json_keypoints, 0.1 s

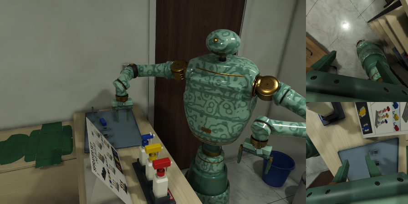R 387 -404 1056, 0 0 -100, 75 -66 0, 45. L 269 282 991, 0 0 -100, 0 -100 0, 110. Base. Camera 1215 376 1694, -74 -52 -42, -58 82 1
{"right": {"points": [386.8, -404.2, 1175.8, 362.7, -382.5, 1055.7, 411.8, -425.4, 1055.8]}, "left": {"points": [269.6, 282.3, 1111.3, 269.4, 217.1, 991.4, 269.4, 347.1, 991.3]}, "base": [0.0, 0.0, 0.000]}

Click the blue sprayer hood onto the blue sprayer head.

{"right": {"points": [366.2, -453.7, 1156.0, 338.4, -437.1, 1035.9, 394.6, -470.0, 1036.0]}, "left": {"points": [269.4, 282.1, 1111.4, 269.4, 217.1, 991.4, 269.3, 347.1, 991.4]}, "base": [-0.1, 0.1, 0.000]}
